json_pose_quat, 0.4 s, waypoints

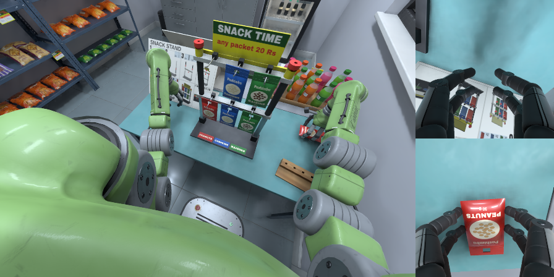R 678 -294 26, 0 0 -100, 100 -6 0, 70, tips 19 -45 147, 18 41 146, -18 43 146, -18 -43 147. L 533 417 91, 16 6 -99, -37 93 0, 32, tips 18 24 147, 18 -24 147, -18 -24 146, -18 24 146. Base. Camera 97 27 633, 47 21 -86, 40 -92 0
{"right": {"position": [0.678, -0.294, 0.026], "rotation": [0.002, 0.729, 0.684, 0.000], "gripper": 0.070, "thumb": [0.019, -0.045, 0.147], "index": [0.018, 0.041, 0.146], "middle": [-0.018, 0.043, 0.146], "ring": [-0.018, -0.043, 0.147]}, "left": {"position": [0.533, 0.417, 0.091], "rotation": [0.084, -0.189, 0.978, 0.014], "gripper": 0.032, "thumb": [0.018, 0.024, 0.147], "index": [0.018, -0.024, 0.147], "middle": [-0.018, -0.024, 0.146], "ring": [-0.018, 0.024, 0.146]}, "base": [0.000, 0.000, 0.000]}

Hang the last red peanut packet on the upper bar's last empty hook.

{"right": {"position": [0.663, -0.297, 0.092], "rotation": [0.051, 0.552, 0.832, -0.029], "gripper": 0.055, "thumb": [0.019, -0.040, 0.147], "index": [0.018, 0.033, 0.146], "middle": [-0.018, 0.035, 0.146], "ring": [-0.018, -0.035, 0.146]}, "left": {"middle": [-0.018, -0.024, 0.147], "ring": [-0.018, 0.024, 0.147]}}
